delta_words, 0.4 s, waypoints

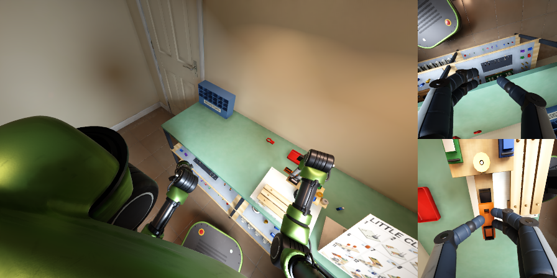R 453 691 302, -3 100 -1, -70 -3 -71, 10, tips 0 -13 142, 12 14 145, -12 14 145. L -108 734 321, 7 97 25, -47 -19 86, 32, tips 0 26 145, 12 -24 146, -12 -24 146. Base. Camera 1655, 0 79 61, 100 0 0

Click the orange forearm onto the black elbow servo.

R left 1 down 4 away 1 ccw 1 close 10t500529482i500475487m500474487 L right 0t500500500i500500500m500501500 B500500500
